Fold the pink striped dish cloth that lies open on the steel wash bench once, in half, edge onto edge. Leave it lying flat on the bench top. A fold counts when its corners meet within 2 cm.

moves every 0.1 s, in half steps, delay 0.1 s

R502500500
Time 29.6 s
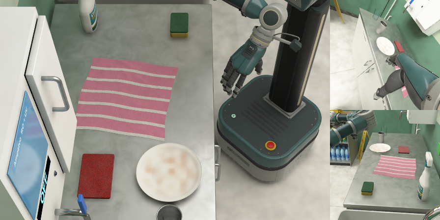C555 R551830502500600500427500432096t515488623i521606624m504606625r487607622l472604602e504771569

Rm500498500
Ri498500500m500481499r500489501l500498501
Ri496500500m500456485r500458494l502476507
Ri495500500m502445462r502436467l506446496
Rm502458456r503448447l507438468
Ri498500500m502482468r502476456l504462454
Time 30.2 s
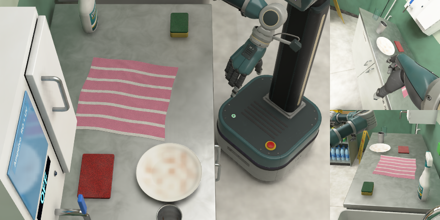C555 R551830502500600500427500432076t515488623i517605624m505553600r488551604l476564606e504771569

Rl502488462
Rm500499494l500500484
Ri500499500m500499496r500501495l501500494
R490502497500506500500t500506501i499494501
R469504491500514500500t500511501i499489501m500500498
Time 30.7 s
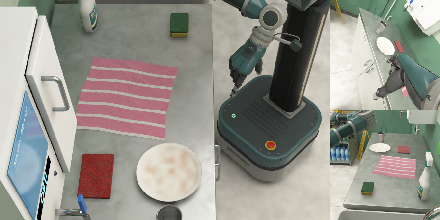C555 R551830502500600500427500432071t515488623i516604624m506543576r490540568l479539560e504771569

R444510484500522500500t500512501i500485501
R425514477500528500500t500513500i500486500
R413518473500534502500t500513500i500487500
R405518472500538502500t500513500i500488500
R401518471500538502500t500512500i500494500
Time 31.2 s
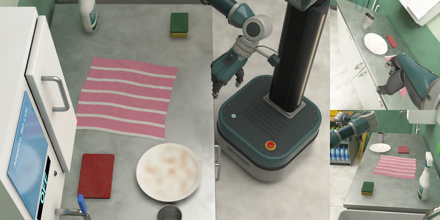C555 R534834497500600500413500450041t515507624i515583625m506544574r490540566l479539559e501773571

R399518469500540500500t500505500i500495500
R400520467500540500500t500503500
R402522468500540502500t500502500
R404524468500538502500t500503500i500496500
R406526468500538502500t500513498i501486498m500500498r500500497l500501498
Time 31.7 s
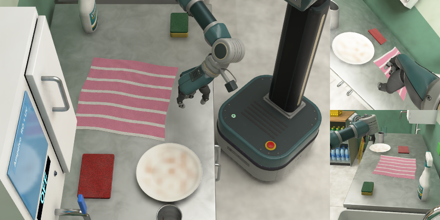C555 R508839489500600501402501482029t515516624i515577625m506543574r490540566l479539559e501778570

R411528471498536502500t500503500i500497500m501500500r500500499l500501500
R423530477498534502500t500498500i500503500m500500501r500500501l500500501
R438534481500528502500i499508501r500500501
R456538483500524502500r500500501e529544466
R477532489500516502500e521542479
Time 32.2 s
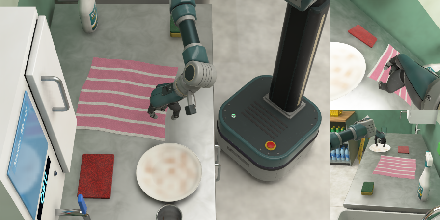C555 R488847483501600501401500511026t515518624i515575625m506543574r490540566l479539560e506785563

R492516497
hold
hold
hold
hold
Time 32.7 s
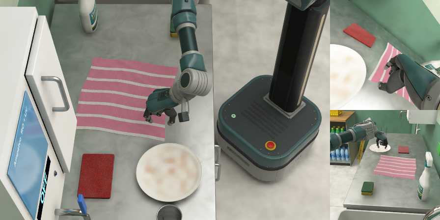C555 R486850482500600500401500516027t515517624i515576625m506543575r490540566l479539560e508790561

hold
R504498501
hold
R504498499
hold
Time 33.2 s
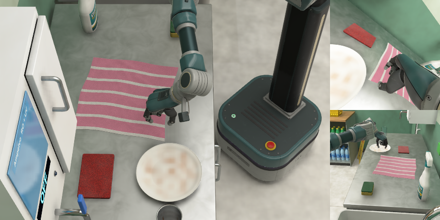C555 R486850482500600500401500516027t515517624i515576625m506543575r490540566l479539560e508790561

hold
R504500503
R504506503
R500530498500498500500
R499556494500494500500e507558497
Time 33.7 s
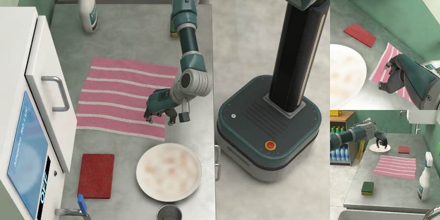C555 R486851482500600500401500516027t515517624i515576625m506543575r490540566l479539560e508790561

R501564492500494500500e508570499
R503558496500496500500
R501544496
R502538498
R502530498
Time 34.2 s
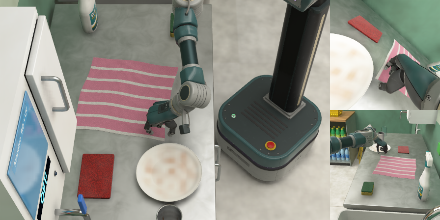C555 R485865480500600501401500513027t515517624i515576625m506543575r490540566l479539560e510802560

R502520500e508522501
R504510503
hold
R502502502
hold
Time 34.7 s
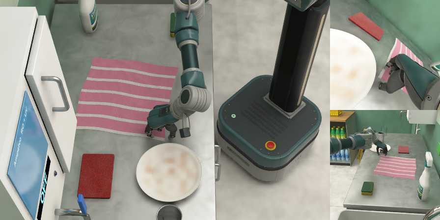C555 R485868480500600500401500513027t515517624i515576625m506543575r490540566l479539560e511805560

Ri500499500
Rt500505500i500495500
hold
Ri500495500
Rt500504500i500495500
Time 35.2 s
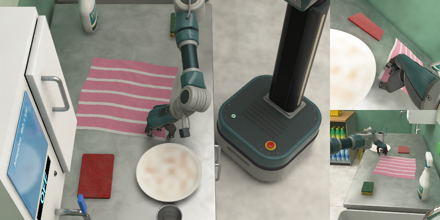C555 R485868480500600500401500513022t515521624i515573625m506543574r490540566l479539560e511805559

Ri500495500
Rt500503500i500494500
Rt500503500i500494500
Rt499504500i500494500
Rt500504500i501493499
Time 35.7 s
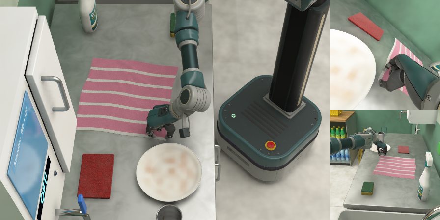C555 R485868480499600500401499513015t515526624i515568626m506543574r490540566l479539560e511805559

Rt500504500i501493499
Rt500504500i501493500
Rt500504500
R504504501t500504500i500495500
Rt500504500i501493499
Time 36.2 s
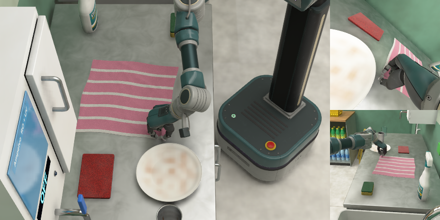C555 R485868480500600500401500513006t515532624i516561626m506543574r490540566l479539560e511805559

Rt500504500i501493500
Rt500504500
Rt500504500i501494499
Rt500504500i501492498
R506504501t500504500
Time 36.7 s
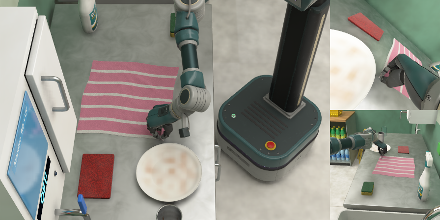C555 R485868480499600500401499513000t515537624i517553626m506543575r490540566l479539560e511805559

Rt500505500
Rt500506500i500499500
Rt500504499i501495499
R504504501500498500500t501508497i502489496m500500498r500500498l500500498
Rt501511496i502485495m500500497r500500497l501500497
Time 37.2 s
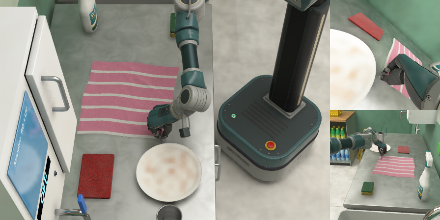C555 R485868480500600500401500513000t515539625i516554626m506543574r490540566l479539560e511805559

Rm500500497
Rm500500497r500500497l501501497
Rm500500497r500500497
Rm500500497l500500498
Rm500500497r500500497l500500498
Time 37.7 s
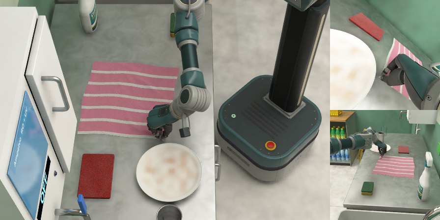C555 R485868480500600500401500512000t515539625i516552626m506544570r490540562l479540555e511805560

R504500503m500500497l500500498
R498486502m500500497r500501497l500501498
R490470503m500500497r500501497l500501498
R477452505497500504500m500500497
R466444509497500508500m500501498r500501498l500501499
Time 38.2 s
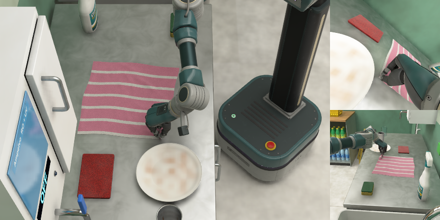C555 R483865480500600500401500512000t515538625i517551626m506544565r490541558l478541552e510804560

R450440511495502509500l500501499
R433440513494502511500m500501499r500501499
R423448513494500511500r499502499
R417460516494500511500
R417472516494500511500
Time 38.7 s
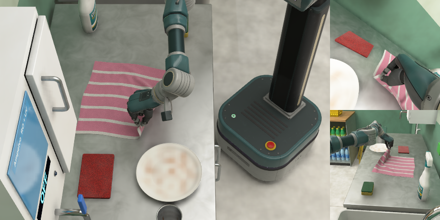C555 R468851483491600496401492512000t515538625i517551626m506545563r490543556l478542551e504796565

R417480516494502511500
R427488516497500510500
R441494514497500508500
R468498510497500506500
hold
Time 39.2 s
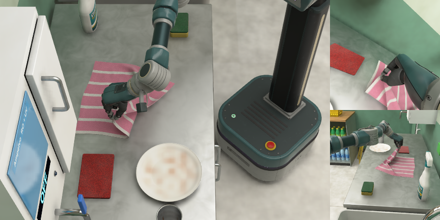C555 R449848486484598492402485513000t515538625i517551625m506545563r489543556l478542551e501795568

hold
R504498501
hold
hold
hold
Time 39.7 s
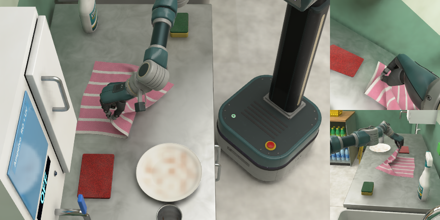C555 R448848486483598492402484514000t515538625i517551625m506545563r489543556l478542551e500795569

hold
R504498501
hold
R496500501498500502500
R478506501493498507500
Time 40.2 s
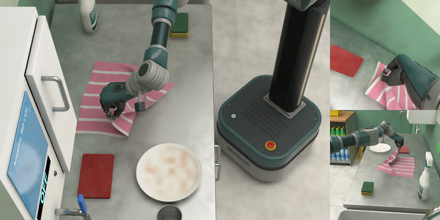C555 R448848486483598492402484514000t515538625i517551625m506545563r489543556l478542551e500795569

R455516504486494512500
R439526505482492516500
R435536505477490517500
R441546504477490519500
R455554502482492516500
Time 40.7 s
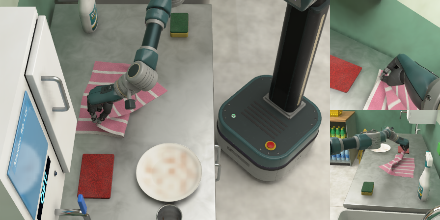C555 R435854486474594477404475511000t514538625i517551625m506545563r489543556l478542551e497799573

R470554500
R482546497495498503500
R494536499
R500524502
R504512503
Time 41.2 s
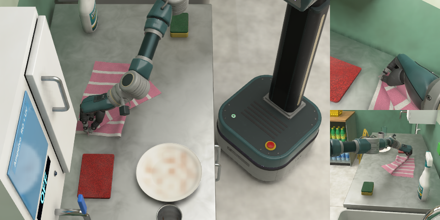C555 R428866486470591471405471510000t514538625i517551625m506545563r489543556l478542551e499807572

hold
hold
hold
hold
hold
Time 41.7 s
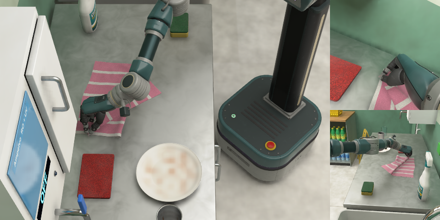C555 R428867486469590471405471510000t514538625i517551625m506545563r489543556l478542551e500808572

hold
hold
R504490501t502511496i502490496
R502484498t501500499i500502500m500499504r500499502l500499501
Rt501486500i499517501m500499509r501498507l501498506
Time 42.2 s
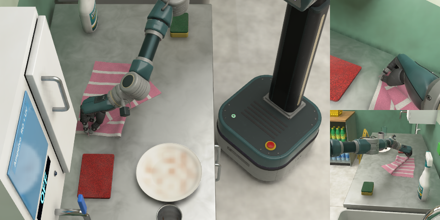C555 R428866486469591471405471510000t515538625i517551626m506545563r489543556l478542551e499808572

Rt500480500i498524500m500500508r500498506l501498505
R504498501500498502500t500481499i498523499m500500507r500499504
R502500502497496504500t500489499i499512499m500499503r500500502l500500502
R489500504495492507500m500500502r500500502
R477500507495488509500t500499500m500500501r500500502l500500502
